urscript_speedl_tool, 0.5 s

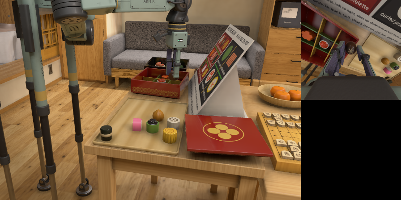R 94 267 970, 0 100 0, 27 0 -96, 33. Base. Camera 1133, 1 37 93, 100 -2 0

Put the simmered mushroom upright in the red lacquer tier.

speedl(in_tool([0.052, -0.095, 0.001, 0.00, 0.00, 0.68]), a=5)
rq_move(191)
set_base([0.000, 0.000, 0.000])
